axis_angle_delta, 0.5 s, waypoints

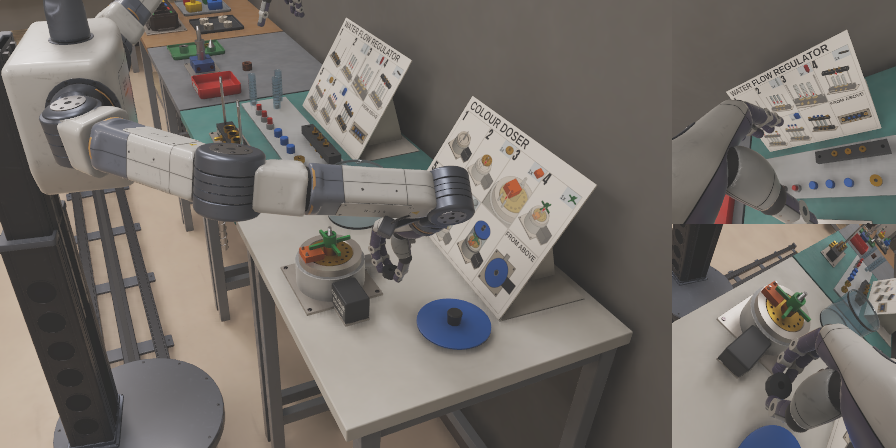R 565 -410 128, 1 0 -100, -40 92 -1, 21, tips 16 28 124, 24 65 125, 6 64 125, -10 41 57, -21 40 52. L 479 277 384, 0 0 -100, -86 -52 0, 96, tips 15 12 123, 21 -106 124, 4 -106 125, -13 -107 122, -28 -104 102. Base. Camera 289 -1259 809, 17 82 -55, 98 -21 0

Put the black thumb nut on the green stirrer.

right position: -2.4 4.3 4.3; rotation: -0.01 0.01 1.00 37.7; gripper: 0.6; thumb: 0.1 1.7 -0.5; index: -0.1 -0.7 -0.2; middle: 0.0 -0.8 -0.3; ring: -0.1 0.2 -0.1; little: 0.0 0.1 -0.1
left position: 0.0 0.0 0.0; rotation: 0.35 0.01 -0.94 0.7
base: 0.0 0.0 0.0
